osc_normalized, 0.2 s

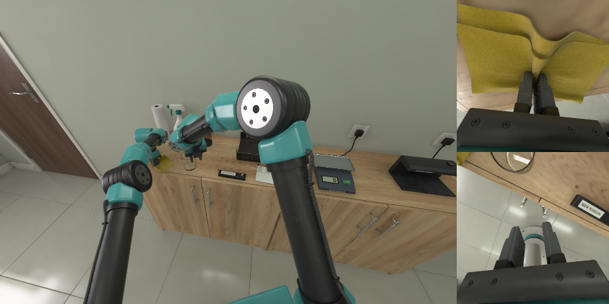R 663 -12 180, 23 4 -97, 19 -98 0, 30. L 856 222 14, 0 -1 -100, -77 -64 1, 8. Camera 52 -20 711, 74 -18 -65, -24 -97 0

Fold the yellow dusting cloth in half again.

[0.000, 0.000, 0.000, 0.000, 0.000, 0.000, 0.37, 0.001, 0.002, 0.003, 0.001, -0.004, 0.001, 0.92]
